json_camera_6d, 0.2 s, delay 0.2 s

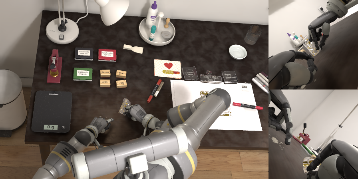R -41 113 1842, -59 4 81, -51 -80 -33, 0, tips 8 33 104, 14 43 106, 5 36 60, -9 35 52, -18 34 47. L -136 179 1797, 10 28 96, -51 84 -19, 0, tips 27 -65 80, 24 -92 102, 5 -33 54, -8 -32 50, -18 -32 46. Camera 2360, 12 -56 -82
{"right": {"position": [-0.041, 0.113, 1.842], "rotation": [-0.629, 0.604, -0.491, -0.509, -0.796, -0.327], "gripper": 0.000, "thumb": [0.008, 0.033, 0.104], "index": [0.014, 0.043, 0.106], "middle": [0.005, 0.036, 0.060], "ring": [-0.009, 0.035, 0.052], "little": [-0.018, 0.034, 0.047]}, "left": {"position": [-0.136, 0.179, 1.797], "rotation": [0.856, 0.465, -0.226, -0.507, 0.841, -0.189], "gripper": 0.000, "thumb": [0.027, -0.065, 0.080], "index": [0.024, -0.092, 0.102], "middle": [0.005, -0.033, 0.054], "ring": [-0.008, -0.032, 0.050], "little": [-0.018, -0.032, 0.046]}}

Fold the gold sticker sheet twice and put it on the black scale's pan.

{"right": {"position": [-0.036, 0.117, 1.839], "rotation": [-0.628, 0.603, -0.492, -0.612, -0.773, -0.167], "gripper": 0.004, "thumb": [0.017, 0.027, 0.104], "index": [0.011, 0.055, 0.103], "middle": [0.005, 0.037, 0.062], "ring": [-0.008, 0.034, 0.057], "little": [-0.018, 0.034, 0.048]}, "left": {"position": [-0.136, 0.179, 1.797], "rotation": [0.856, 0.465, -0.225, -0.507, 0.841, -0.189], "gripper": 0.000, "thumb": [0.027, -0.066, 0.079], "index": [0.024, -0.091, 0.102], "middle": [0.004, -0.033, 0.054], "ring": [-0.008, -0.032, 0.049], "little": [-0.019, -0.031, 0.046]}}
